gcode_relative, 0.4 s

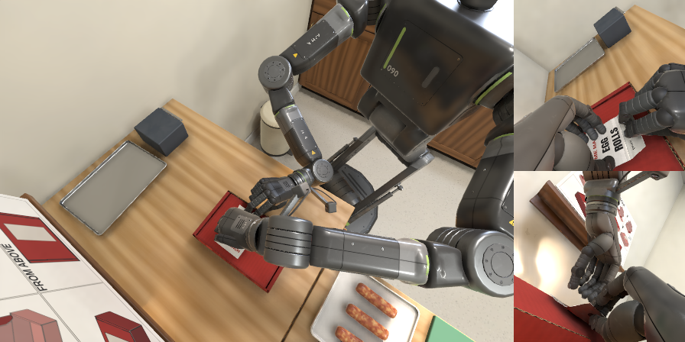R 564 77 951, 88 3 -47, 47 1 88, 0, tips 15 42 123, 23 51 125, 6 53 124, -10 43 56, -22 41 51. L 602 107 975, 0 0 -100, -53 85 0, 30, tips 15 -24 125, 21 -69 125, 4 -69 125, -12 -70 122, -27 -72 109. Base. Camera 638 252 1539, -22 -42 -88, -88 48 -1

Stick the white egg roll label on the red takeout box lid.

T1 G91 G1 X-0.6 Y0.8 Z0.3 A0.0 B0.0 C0.0 S0.2
T2 G91 G1 X2.6 Y-7.2 Z-27.6 A0.0 B0.0 C0.0 S29.8
